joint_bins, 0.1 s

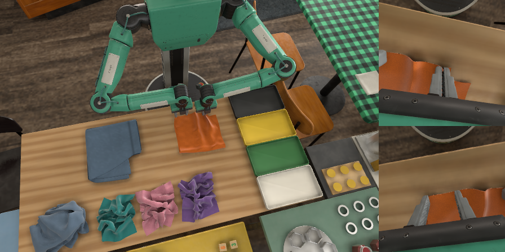R joints 57 33 -83 121 -120 95 -95, 414 -85 28, 0 0 -100, 0 100 0, 48. L joints 77 25 -104 114 -109 78 -87, 432 43 18, -1 1 -100, 0 100 1, 3. Torso joints 647. Base. Camera 1034 -239 1293, -39 13 -91, 25 97 3

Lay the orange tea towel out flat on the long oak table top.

128 128 128 127 128 127 128 110 128 128 128 128 128 128 128 7 128 128 128 128
